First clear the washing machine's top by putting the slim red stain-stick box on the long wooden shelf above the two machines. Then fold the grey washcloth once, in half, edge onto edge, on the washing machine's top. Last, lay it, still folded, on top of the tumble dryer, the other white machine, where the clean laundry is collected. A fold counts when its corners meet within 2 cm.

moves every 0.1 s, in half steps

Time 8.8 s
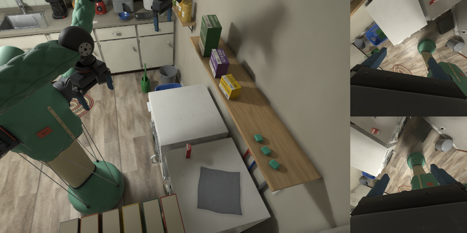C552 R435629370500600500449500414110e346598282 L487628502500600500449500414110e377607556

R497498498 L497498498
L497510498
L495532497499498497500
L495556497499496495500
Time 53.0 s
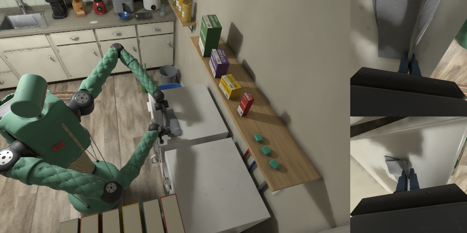C552 R496825460547580537420556480008e421758325 L482826513516599504404517476006e386725589

R488500497500500500520 L488500497500500500518
R488496497 L490496497
R486496496499500502512 L488494497500500500522
R484494495 L486494496
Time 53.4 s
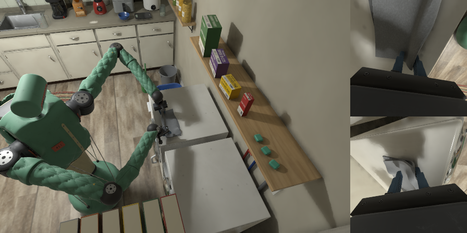C552 R494825460547580537420556480039e421758324 L480826512516599504404517476035e385724590

R481494496500500500505 L484490495500500500506
R481482496 L483478494e493506503
R481466496 L483464494
R483442497 L483444497
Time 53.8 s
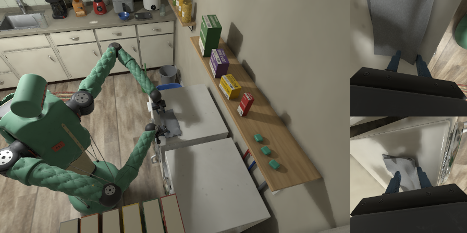C552 R490822459547580537420556480044e421756321 L477822511516599504404517476041e381724590

R486426496 L485428498
R490416497 L489416498e482500503
R497418498 L496418500e486508503
R497434501 L499434497
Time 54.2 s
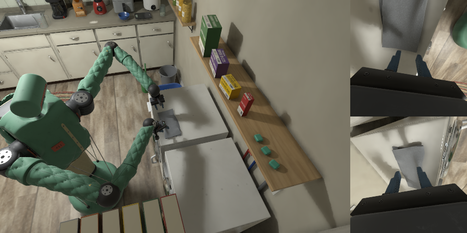C552 R489806458547580537420556480044e421747319 L475806511516599504404517476041e375723592

R497454501 L498456499
R498478499 L498478499
hold
R498496499 L498496499
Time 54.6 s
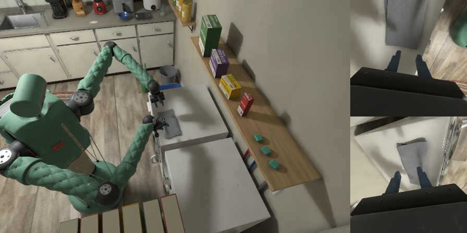C552 R489800458547580537420556480044e421744319 L475801511516599504404517476041e374723592

hold
hold
hold
hold
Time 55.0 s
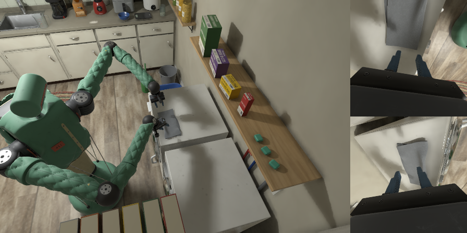C552 R489800458547580537420556480044e421744319 L475801511516599504404517476041e374723592

hold
hold
hold
hold
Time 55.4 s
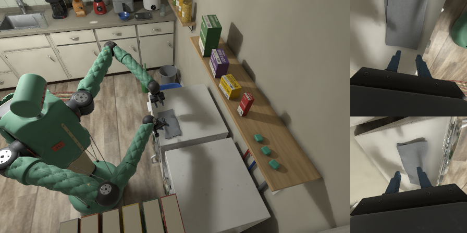C552 R489800458547580537420556480044e421744319 L475801511516599504404517476041e374723592

done
